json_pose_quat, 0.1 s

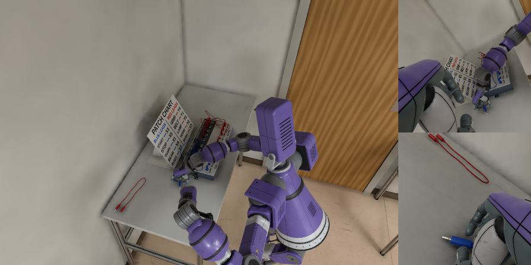R 582 123 10, -6 9 -99, 88 48 0, 10, tips 18 29 107, 17 65 108, 7 44 74, -10 40 66. L 288 381 415, 16 -22 -96, -59 76 -27, 10, tips 18 -29 106, 18 -65 107, 6 -43 75, -10 -40 66. Base. Camera -127 892 1466, 42 -57 -70, -81 -59 -1
{"right": {"position": [0.582, 0.123, 0.010], "rotation": [0.049, -0.510, -0.858, -0.026], "gripper": 0.010, "thumb": [0.018, 0.029, 0.107], "index": [0.017, 0.065, 0.108], "middle": [0.007, 0.044, 0.074], "ring": [-0.010, 0.040, 0.066]}, "left": {"position": [0.288, 0.381, 0.415], "rotation": [0.043, -0.318, 0.938, -0.130], "gripper": 0.010, "thumb": [0.018, -0.029, 0.106], "index": [0.018, -0.065, 0.107], "middle": [0.006, -0.043, 0.075], "ring": [-0.010, -0.040, 0.066]}, "base": [0.000, 0.000, 0.000]}

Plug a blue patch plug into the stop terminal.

{"right": {"position": [0.583, 0.122, 0.008], "gripper": 0.011, "thumb": [0.017, 0.029, 0.107], "middle": [0.006, 0.043, 0.074]}, "left": {"thumb": [0.017, -0.029, 0.106], "index": [0.017, -0.065, 0.107], "middle": [0.006, -0.044, 0.074], "ring": [-0.010, -0.041, 0.065]}}
